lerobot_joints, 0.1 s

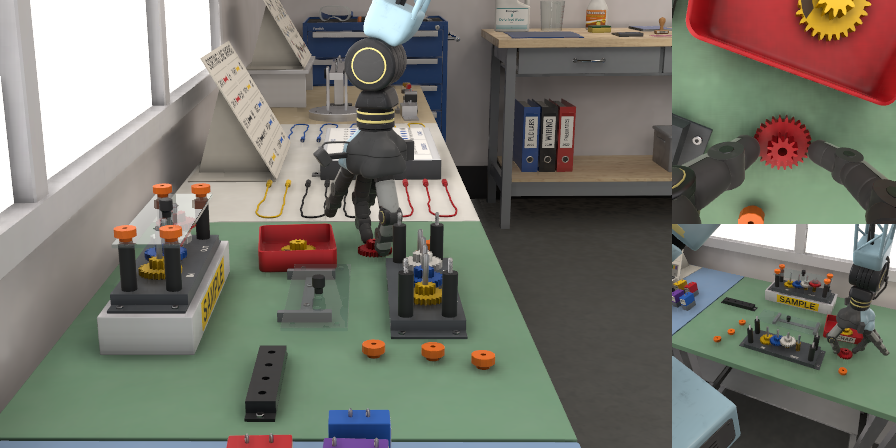R joints 14 48 5 109 -11 23 52, 676 -108 29, 1 -1 -100, 62 -79 2, 42, tips 0 -33 176, 30 124 157, 0 32 178, -30 125 157. Torso joints 566. Base. Camera 284 1317 462, 29 -92 -27, -95 -30 -1
{"j1.pos": 14.0, "j2.pos": 47.7, "j3.pos": 5.4, "j4.pos": 108.8, "j5.pos": -11.3, "j6.pos": 23.2, "j7.pos": 51.9, "grip.pos": 27, "thumb_x.pos": 0.0, "thumb_y.pos": -33.4, "thumb_z.pos": 176.0, "index_x.pos": 30.3, "index_y.pos": 124.3, "index_z.pos": 157.2, "middle_x.pos": 0.0, "middle_y.pos": 31.6, "middle_z.pos": 178.0, "ring_x.pos": -30.3, "ring_y.pos": 124.5, "ring_z.pos": 157.2, "t1.pos": 566.3, "forward.pos": 0.0, "left.pos": 0.0, "turn_left.pos": 0.0}

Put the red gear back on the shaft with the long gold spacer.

{"j1.pos": 14.0, "j2.pos": 47.7, "j3.pos": 5.4, "j4.pos": 108.8, "j5.pos": -11.3, "j6.pos": 23.2, "j7.pos": 51.9, "grip.pos": 21, "thumb_x.pos": 0.0, "thumb_y.pos": -29.0, "thumb_z.pos": 176.0, "index_x.pos": 30.3, "index_y.pos": 124.6, "index_z.pos": 156.7, "middle_x.pos": 0.0, "middle_y.pos": 26.6, "middle_z.pos": 178.0, "ring_x.pos": -30.3, "ring_y.pos": 124.8, "ring_z.pos": 156.9, "t1.pos": 566.4, "forward.pos": 0.1, "left.pos": 0.0, "turn_left.pos": 0.0}
